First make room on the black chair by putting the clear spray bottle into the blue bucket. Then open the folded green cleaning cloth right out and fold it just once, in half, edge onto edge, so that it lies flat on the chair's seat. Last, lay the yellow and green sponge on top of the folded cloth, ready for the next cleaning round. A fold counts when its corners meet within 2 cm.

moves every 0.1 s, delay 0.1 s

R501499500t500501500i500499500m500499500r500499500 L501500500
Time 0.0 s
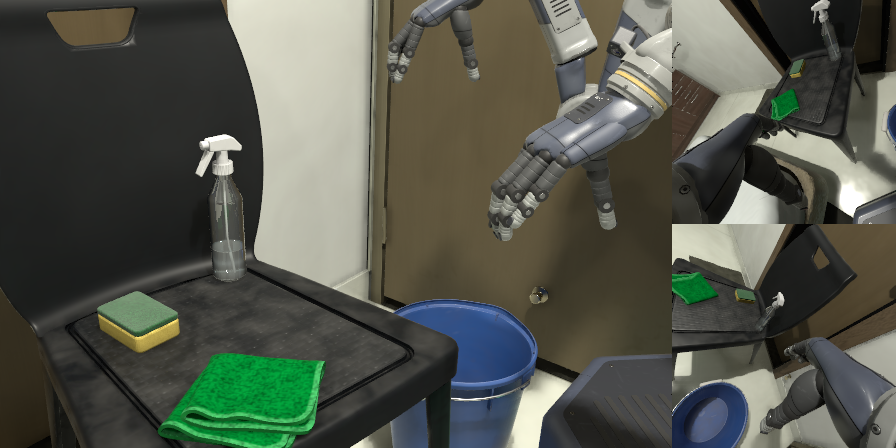C524 R537546501500600500400500494096t515488623i521606624m504606625r487607622l472604602e597563498 L556568409500600500600500506096t515512623i521394624m504394625r487393622l472396602e632567378

R492500496500503501500t500503501r500498500l500499501
R479501491500507501500t500512503i500493502m500494500r500496500l500497502
R468502487500511502500t500504501i500496501m500499500
R461502485500514503500m500499500r500499500l500501500
R457503483500515503500m500499500r500496500l500497501
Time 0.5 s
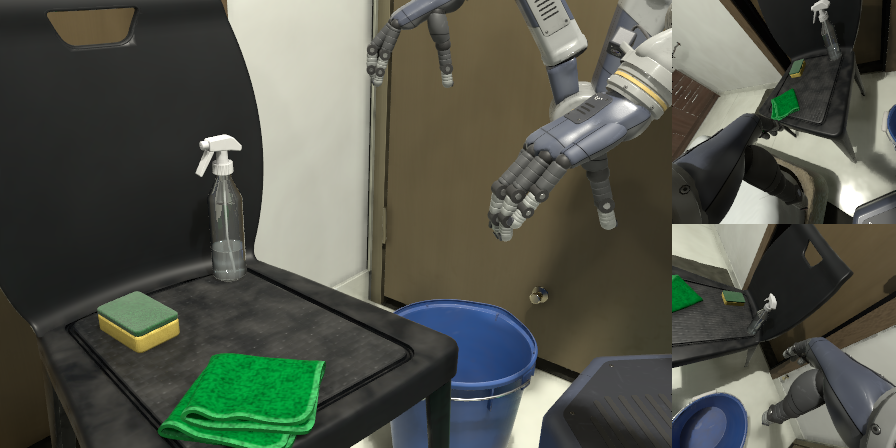C524 R526547497498600500400498507091t515495625i521600626m504603625r487603622l472602604e594562497 L556568409500600500600500506096t515512623i521394624m504394625r487393622l472396602e632567378

R455503481500516503500t500507501i500496501m500496500r500493500l500495503
R454502481500516503500t500503500i500496500r500497500l500497501
R454502481500516503500t500503500i500496500m500495500r500496500l500499501
R454503481500517504500t500501499i500498499m500495500r500496500l500499501
R453503481500517504500t500502499i500497499m500495500r500495500l500497502
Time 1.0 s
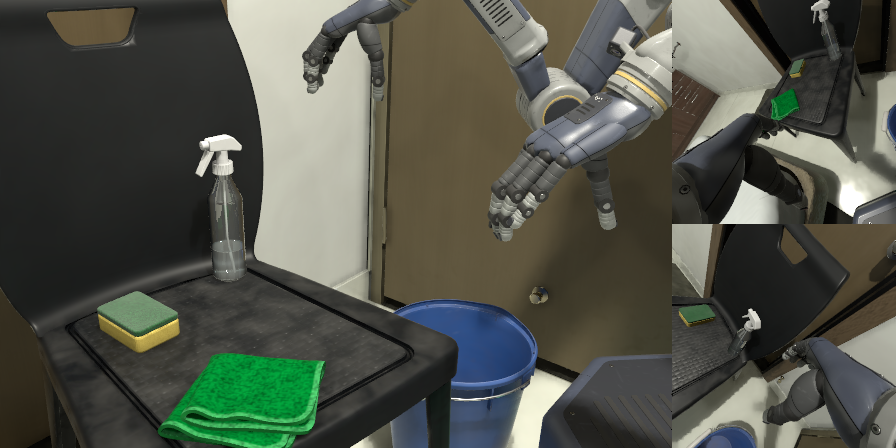C524 R500549487494600501407494536083t515498625i521595626m504598625r488596622l472597606e581556493 L556568409500600500600500506096t515512623i521394624m504394625r487393622l472396602e632567378

R453502481500516504500t500503500i500496500m500495500r500495500l500498501
R454502481500516504500t500505500i500495500m500495500r500495500l500496502
R454503482500516503500t500505500i500494500m500495500r500495500
R453503482500516503500t500504500i500495500m500495500r500496500l501496501
R458502483499515504500t500504500i500495500m500495500r500496500l501495501
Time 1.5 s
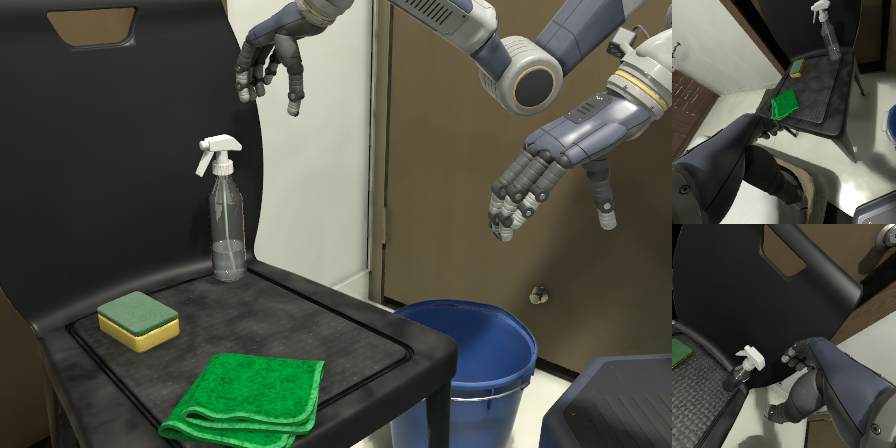C524 R474551477490599504423490563069t515505624i521588625m504590625r488588622l472592608e565544485 L556568409500600500600500506096t515512623i521394624m504394625r487393622l472396602e632567378

R466501486499513504500i500498500m500499500
R478501492500508502500t500514500i500493500m500497500
R491500497500503501500t500502500i500499500
Rt500508500i500496500m500496500
Rt500495500i500503500m500499500
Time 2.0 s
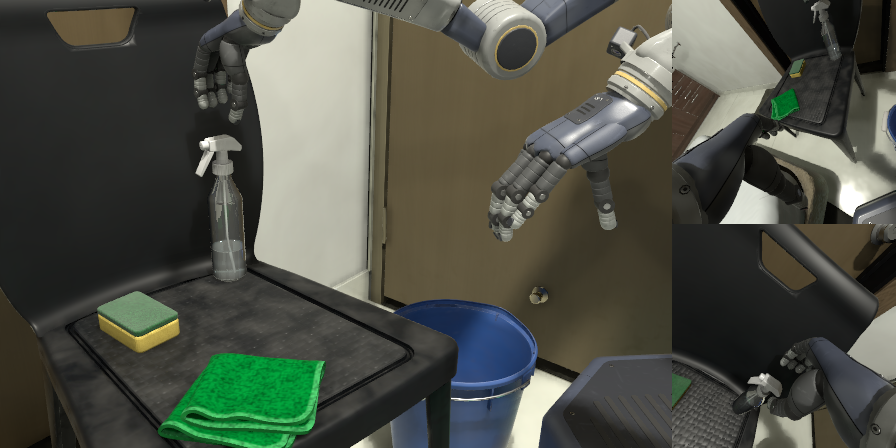C524 R460552472488599505434488574056t515513625i521582625m504585625r488585622l473587609e555530476 L556568409500600500600500506096t515512623i521394624m504394625r487393622l472396602e632567378

hold
Rm500501500
R501499500
R502499500
hold
R501499501
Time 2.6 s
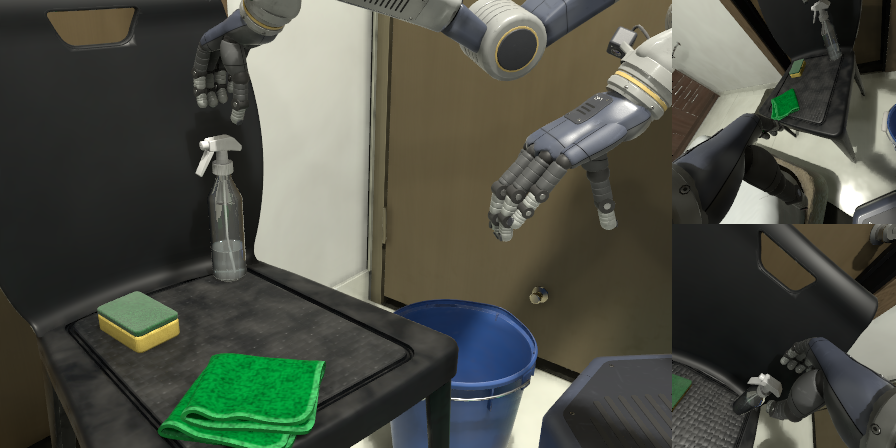C524 R461552472487599505434488574060t515509625i521584625m504584625r488585622l473587609e555530476 L556568409500600500600500506096t515512623i521394624m504394625r487393622l472396602e632567378

hold
R501499500
R501501501
R499509505500501500500
R496519510
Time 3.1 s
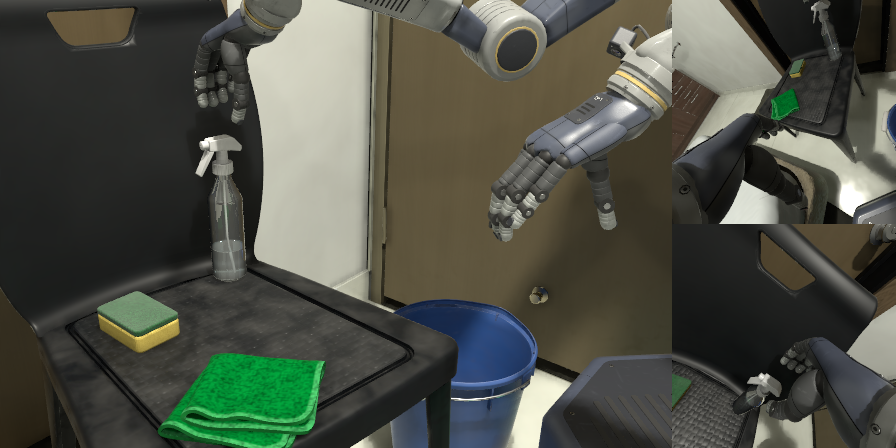C524 R461552473487599505434488574060t515509625i521584625m504584625r488585622l473587609e555530477 L556568409500600500600500506096t515512623i521394624m504394625r487393622l472396602e632567378

R495526512500501500500
R496528510
R497524507500501501500
R499518504
R500509501
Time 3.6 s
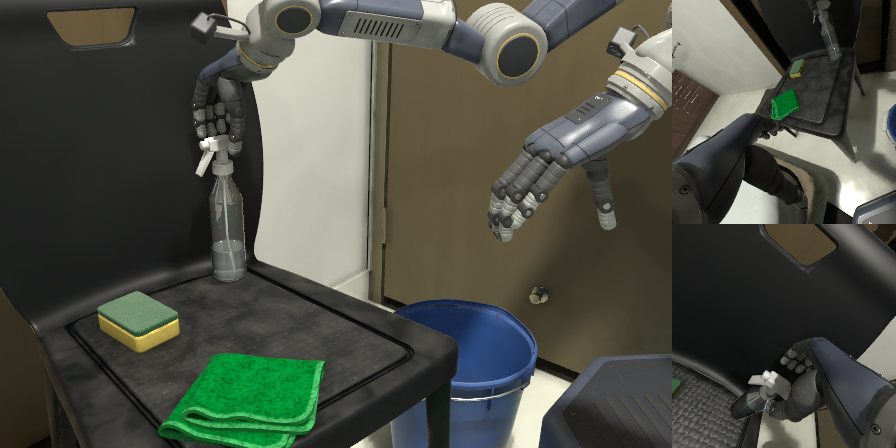C524 R458565478487599505436488576060t515509625i521584625m504584625r488585622l473587609e556533478 L556568409500600500600500506096t515512623i521394624m504394625r487393622l472396602e632567378

hold
R501499500
R501499500t500504500i500495500m500495500r500495500l500495500
hold
Rt500504500i500495500m500495500r500495500l500496500
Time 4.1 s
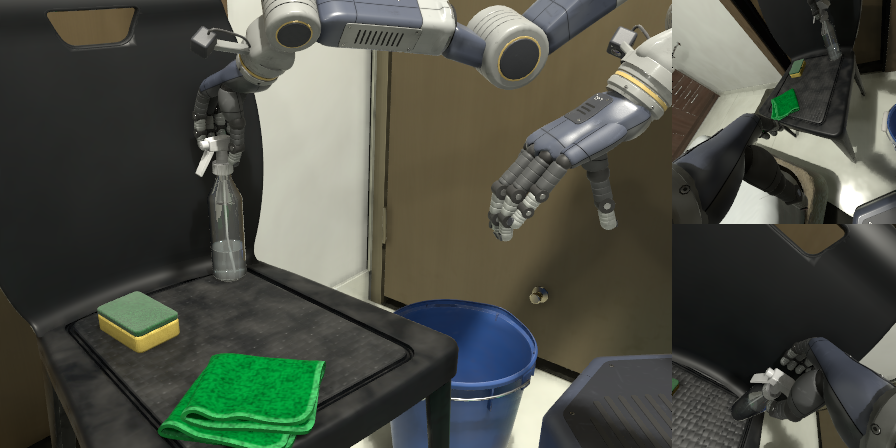C524 R458568478487599505436488576056t515511625i521582625m504582625r488582622l473584609e557533478 L556568409500600500600500506096t515512623i521394624m504394625r487393622l472396602e632567378

Rt500504500i500495500m500495500r500495500l500496500
Rt500504500i500495500m500495500r500495500l500496500
Rt500504500i500495500m500495500r500495500l500496500
Rt500504500i500495500m500495500r500495500l500496500
Rt500505500i500495500m500495500r500495500l500496500
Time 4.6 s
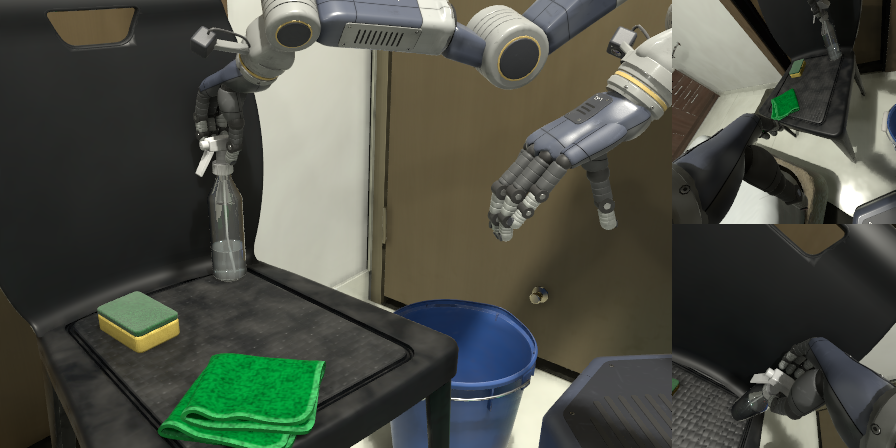C524 R458568478487599505436488576042t515517625i521574625m504574625r488574622l473577609e557533478 L556568409500600500600500506096t515512623i521394624m504394625r487393622l472396602e632567378

Rt500505500i500495500m500495500r500495500l500496500
Rt500505500i500495500m500495500r500495500l500496500
Rt500505500i500495500m500495500r500495500l500496500
Rt500505500i500495500m500495500r500495500l500496500
Rt500506500i500495500m500495500r500495500l500495500
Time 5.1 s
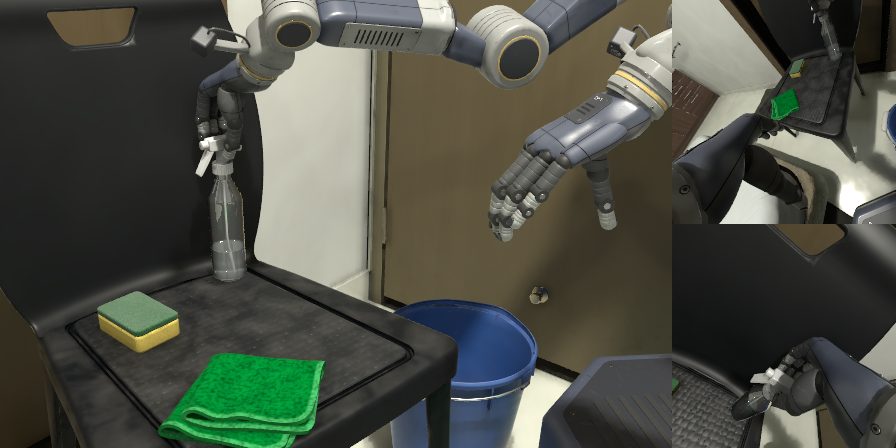C524 R458568478487599505436488576027t516524625i521566625m504566625r488566622l473571609e557533478 L556568409500600500600500506096t515512623i521394624m504394625r487393622l472396602e632567378

Rt499506500i500495500m500495500r500495500l500495500
Rt499506500i500495500m500495500r500495500l500495500
Rt500506500i500495500m500495500r500495500l500495500
Rt500501500i500499500m500494500r500495500l500495500
Rt501510497i500496498m500498499r500495500l500492500
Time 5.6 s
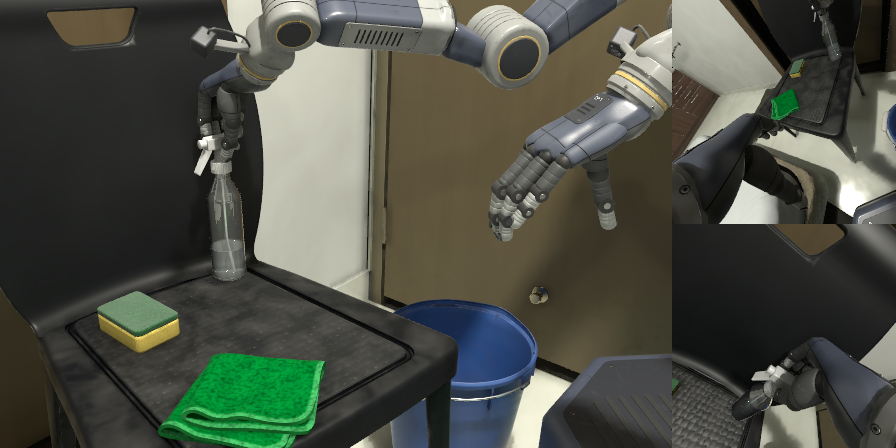C524 R458568478487599505436488576015t515529625i521560626m504559626r488559622l472563609e557533478 L556568409500600500600500506096t515512623i521394624m504394625r487393622l472396602e632567378

Rt502521492i500491496m500497497
Rt502530487i499486494m500495496r500496498
Rt502529488i499484494m500493496r500495498
Rt501527489
hold
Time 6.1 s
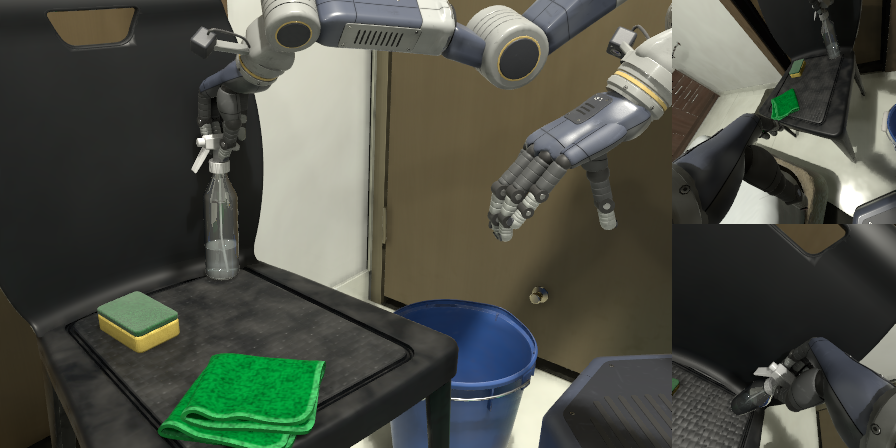C524 R458568478487599505436488576011t516533624i521560625m504558625r487555622l472556609e557533478 L556568409500600500600500506096t515512623i521394624m504394625r487393622l472396602e632567378

R501498500
R501497500
hold
hold
R501497500
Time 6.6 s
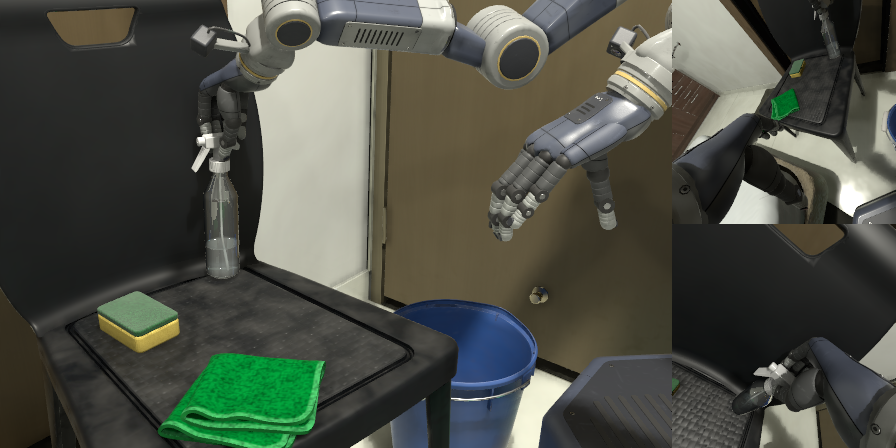C524 R458568478487599505436488576011t516533624i521560625m504558625r487555622l472556609e557533478 L556568409500600500600500506096t515512623i521394624m504394625r487393622l472396602e632567378

R503487497t500527489r501495498
R507477495
R520472498e505509506
R533475503
R542486509
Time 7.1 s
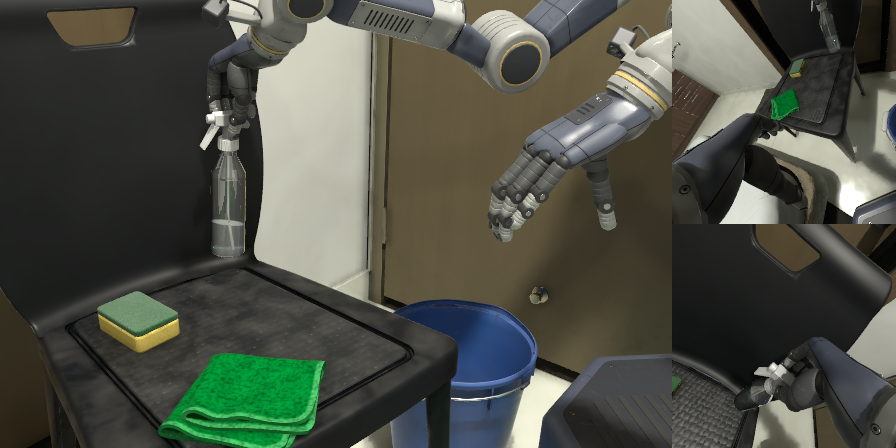C524 R464558477487599505436487576011t516533624i521559625m504557624r487554621l472556609e558535479 L556568409500600500600500506096t515512623i521394624m504394625r487393622l472396602e632567378

R547496514t499527489m501495498r501496499
R550501517
R550502517
R549502516
R549502516500500499500
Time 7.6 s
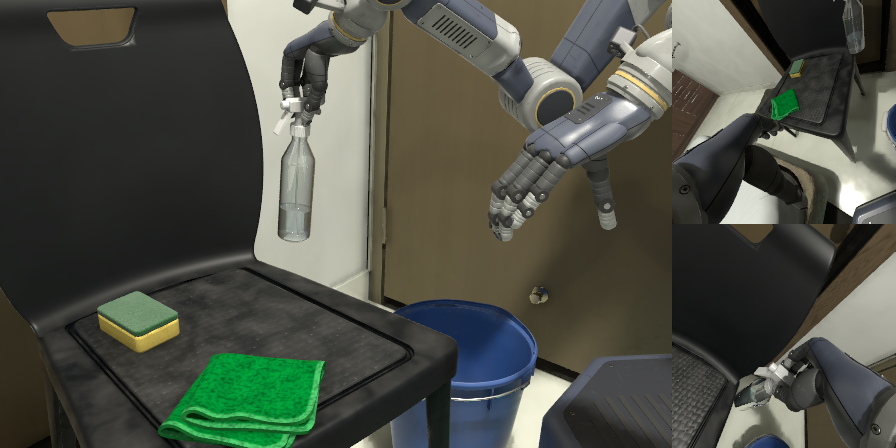C524 R490557485486599505436487576011t516533624i521559625m504558624r488555622l472556609e573551486 L556568409500600500600500506096t515512623i521394624m504394625r487393622l472396602e632567378

R550505516500499499500
R549508516500498499500t498527489r501495498
R548512516500498499500
R547516515501497499500
R545521514501495500500
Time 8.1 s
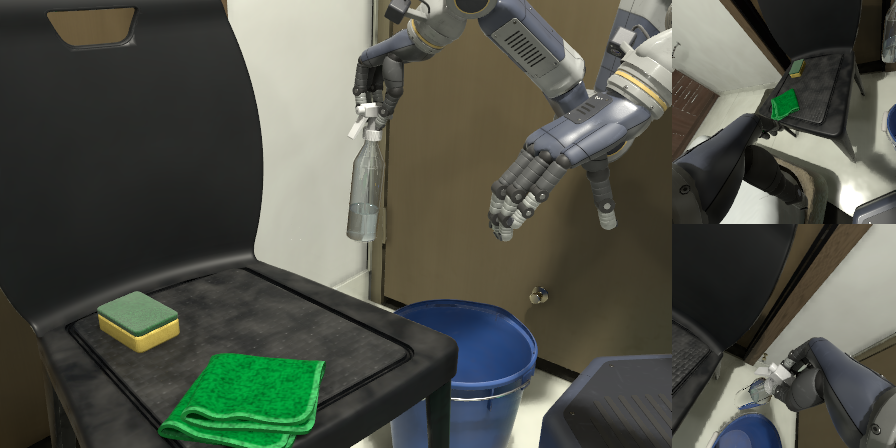C524 R517561493487599504433488573011t516533624i521559625m504558624r488555622l472556609e596563489 L556568409500600500600500506096t515512623i521394624m504394625r487393622l472396602e632567378

R542526513500493500500
R539531511500492499500
R535535510500491500500
R532538509500490500500
R530540508500490500500
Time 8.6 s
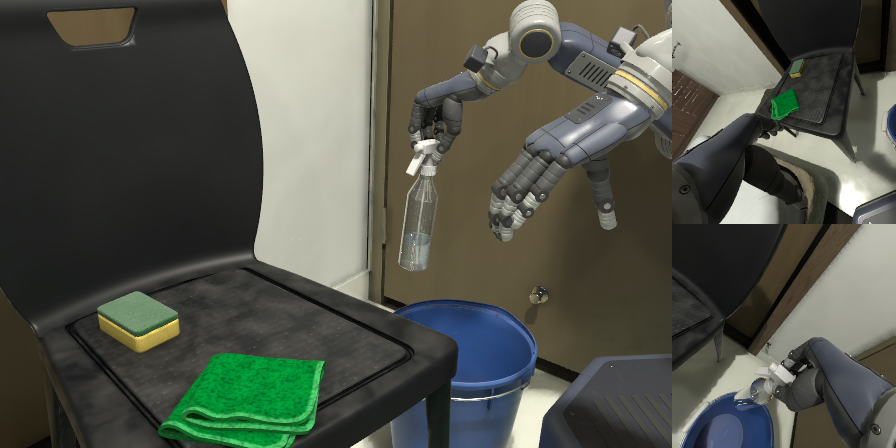C524 R538578499486599502423488562011t516533624i521559625m505558624r488555622l472556609e633566484 L556568409500600500600500506096t515512623i521394624m504394625r487393622l472396602e632567378

R528540507500490500500
R526538506500490500500t497527489m500495498r500495497
R522531506500492501500
R516522505500494501500
R509511502
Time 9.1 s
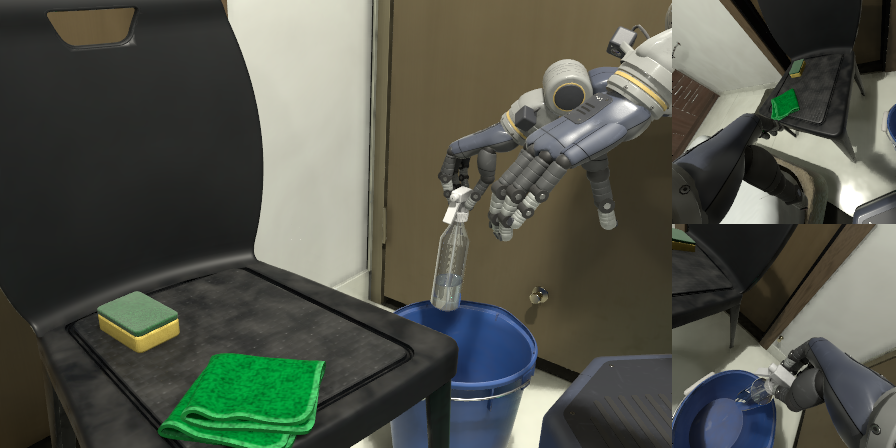C524 R552599503486599500413488548011t515533624i521559625m504558625r487555621l472556609e658556477 L556568409500600500600500506096t515512623i521394624m504394625r487393622l472396602e632567378

R503503500500499500500
hold
R500499500
hold
hold
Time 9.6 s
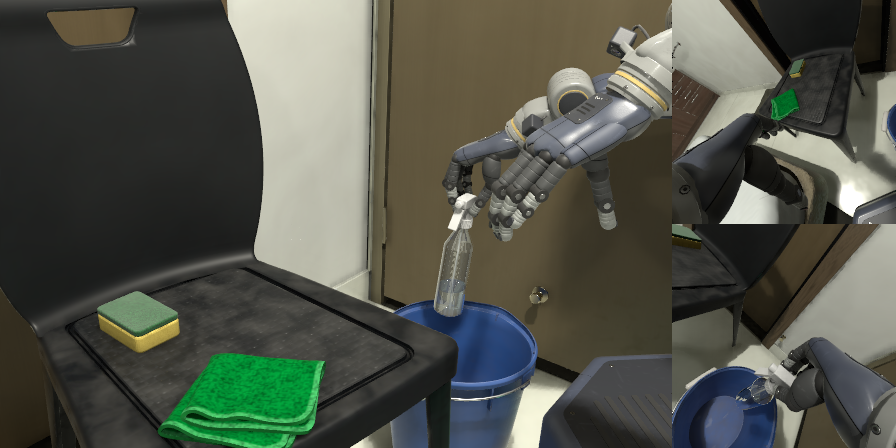C524 R553600503486599500412488546010t515533624i521559625m504558625r487555621l472556609e660554477 L556568409500600500600500506096t515512623i521394624m504394625r487393622l472396602e632567378

R500512500
R501525500500500499500
R501535500
R500540500499500499500
R501544500499500498500
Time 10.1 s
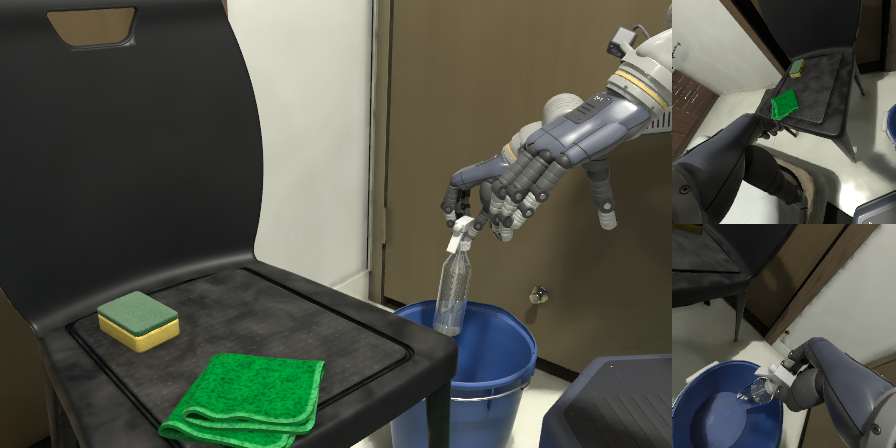C524 R553613503488599499412490546010t515533624i521559625m504558625r487555621l472556609e660555477 L556568409500600500600500506096t515512623i521394624m504394625r487393622l472396602e632567378

R501546500499500498500
R501547500
R501547500500500499500
R501547500499500498500
R501547500499500498500
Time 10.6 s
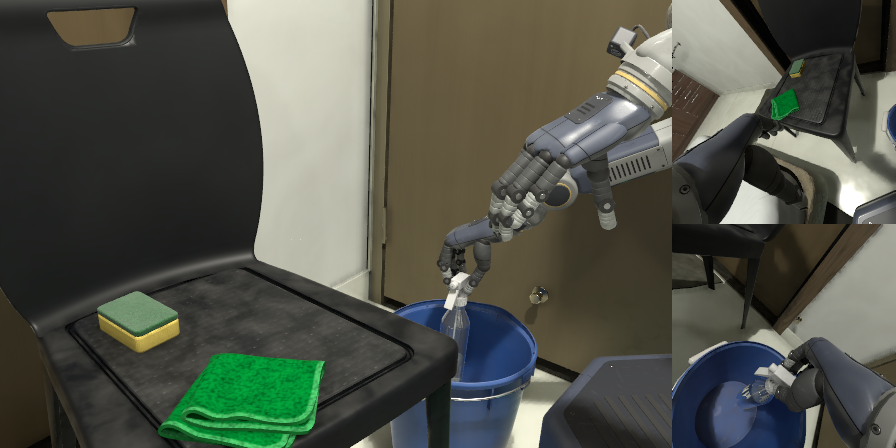C524 R554640503492600498411494546010t515533624i521559625m504558625r487555621l472556609e653559477 L556568409500600500600500506096t515512623i521394624m504394625r487393622l472396602e632567378

R501546500499500498500
R501545500
R500540500500500499500
R500534499
R501524499
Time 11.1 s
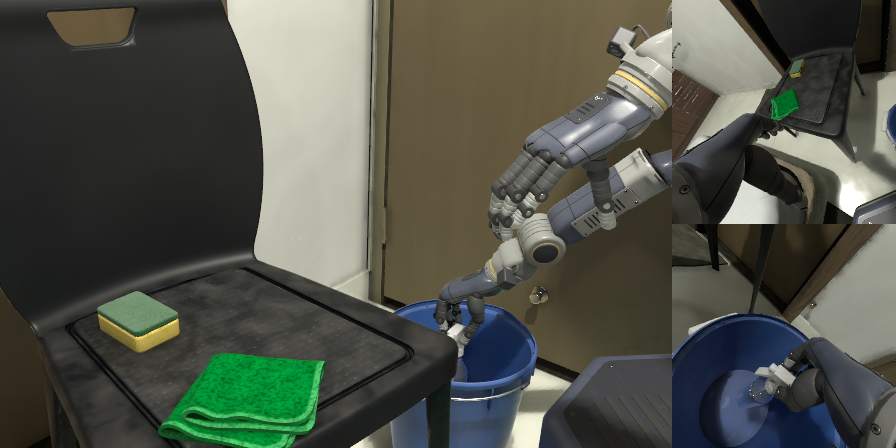C524 R554665503495600496411497546010t515533624i521559625m504558625r487555621l472556609e639564478 L556568409500600500600500506096t515512623i521394624m504394625r487393622l472396602e632567378

R501515500
R500512500
R500512500499501500500
R500510500
R500510500500500500500
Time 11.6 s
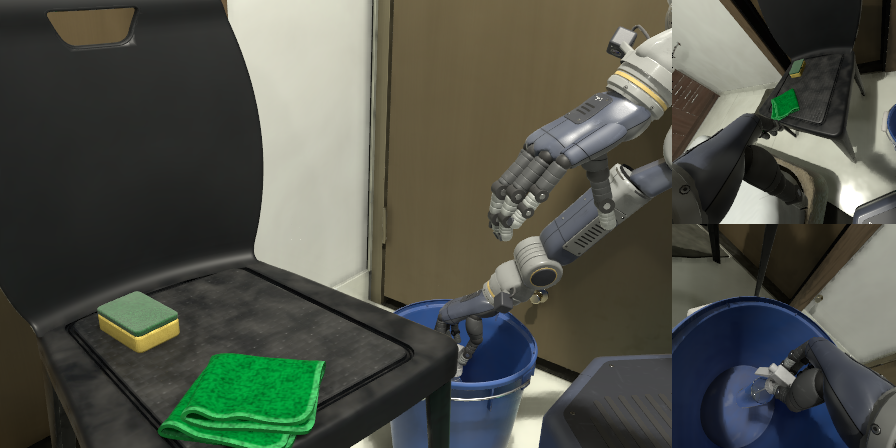C524 R554674503495600495411498546010t514533624i521559625m504558625r487555621l472556609e628566474 L556568409500600500600500506096t515512623i521394624m504394625r487393622l472396602e632567378

R501509500t498515495i500492497m500498499r501497499
Rt500501500i500499500m500499500r500499500
Rt500499500i500501500m500501500r500501500l500502500
Rt500498500i500503500m500503500r500503500l500503500
Rt500498500i500504500m500504500r500504500l500504500
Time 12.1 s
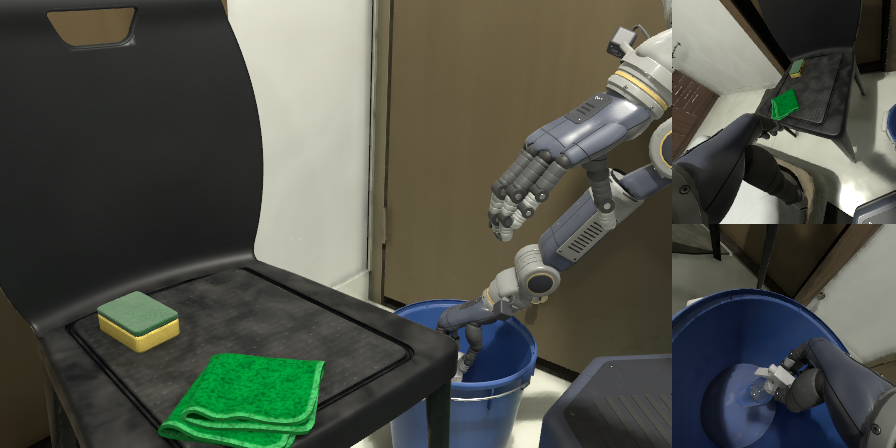C524 R554677503495600496411498546014t515530625i521560625m504559625r487557622l472557609e624566474 L556568409500600500600500506096t515512623i521394624m504394625r487393622l472396602e632567378

Rt500494499i500507500m500507500r500508500l500510500
Rt500485499i500517500m500515500r500514500l499518500
Rt500488500i500514500m500514500r501512500l500517500
Ri500508500r500511500l500512500
Rr500507500
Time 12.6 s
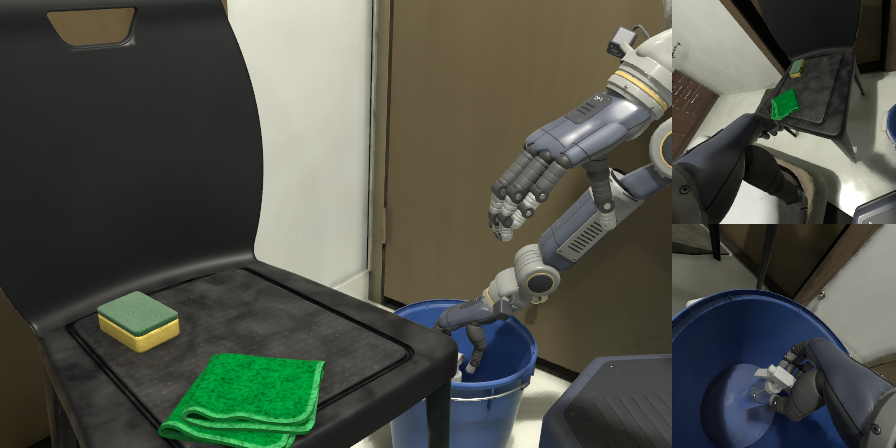C524 R554677503495600496411498546044t515517624i521577625m504575625r488572622l472577610e624566474 L556568409500600500600500506096t515512623i521394624m504394625r487393622l472396602e632567378

hold
Rm500501500
hold
hold
hold
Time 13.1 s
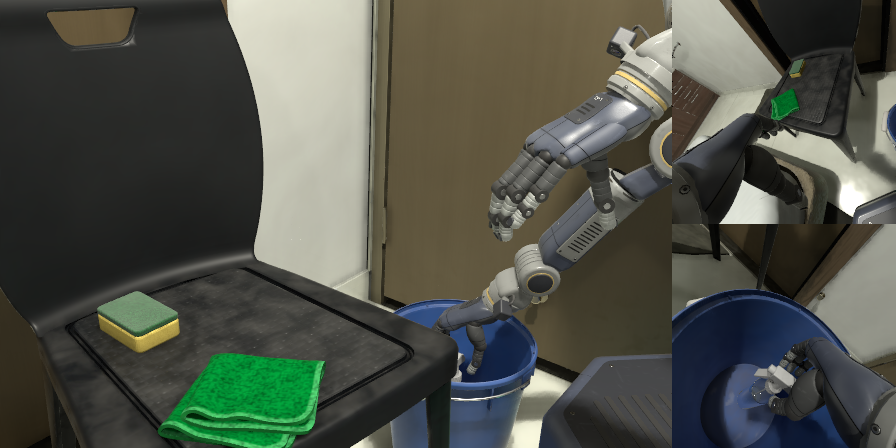C524 R554677503495600496411498546047t515516624i521577625m504577625r487577622l472580610e624566474 L556568409500600500600500506096t515512623i521394624m504394625r487393622l472396602e632567378

hold
R500495499
R500490500
R500488500
R501488500
R501486500
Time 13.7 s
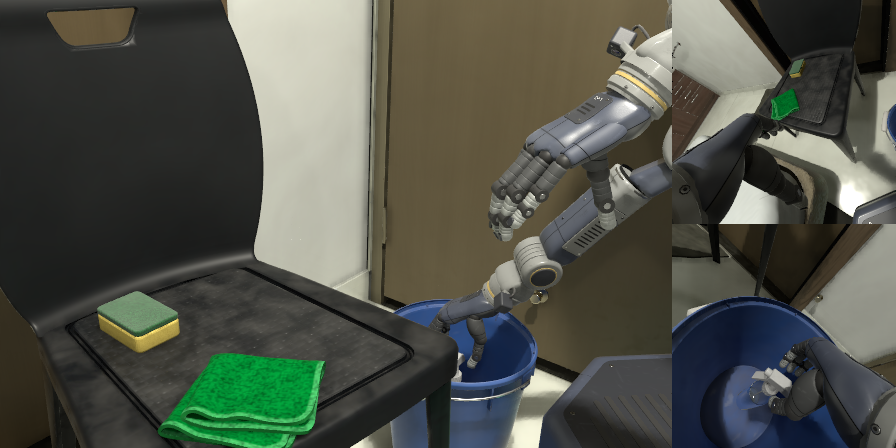C524 R554673503495600496411498546047t515516624i521577625m504577625r487578622l472580610e628566474 L556568409500600500600500506096t515512623i521394624m504394625r487393622l472396602e632567378

R500483501
R500482500
R500482500
R500481500
R500478499
